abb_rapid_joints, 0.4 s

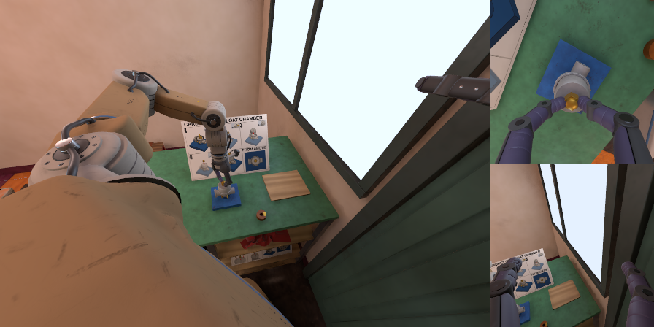R joints 127 21 -69 132 -77 -26 -90, 386 11 594, 74 62 -27, 60 -79 -16, 126, tips 0 -74 146, 0 74 147. L joints 96 73 -118 110 -67 -6 -144, 291 456 120, 0 0 -100, 1 -100 0, 12, tips 0 14 146, 0 -15 146. Torso joints 557. Base. Head 49 45. Camera 71 64 669, 47 53 -70, 75 -66 0
T_ROB_R: MoveAbsJ [126.6,20.9,-68.8,131.5,-76.6,-26.4,-90.0], vmax, fine, tool0;
T_ROB_R: g_MoveTo 126.1;
T_ROB_R: Set_thumb [0.0,-74.4,146.1];
T_ROB_R: Set_index [0.0,73.6,146.7];
T_ROB_L: MoveAbsJ [95.7,72.8,-118.3,110.0,-67.4,-6.5,-144.0], vmax, fine, tool0;
T_ROB_L: g_MoveTo 12.5;
T_ROB_L: Set_thumb [0.0,14.2,145.5];
T_ROB_L: Set_index [0.0,-14.9,145.9];
Set_torso [556.6];
Set_base [0.0,0.0,0.0];
Set_head [48.8,44.6];

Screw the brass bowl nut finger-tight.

T_ROB_R: MoveAbsJ [126.5,20.8,-68.9,131.4,-76.6,-26.4,-90.1], vmax, fine, tool0;
T_ROB_L: MoveAbsJ [95.7,72.9,-118.3,109.9,-67.5,-6.3,-160.8], vmax, fine, tool0;
T_ROB_L: g_MoveTo 0.0;
T_ROB_L: Set_thumb [0.0,-5.2,136.2];
T_ROB_L: Set_index [0.0,11.7,132.5];
Set_head [48.7,44.6];
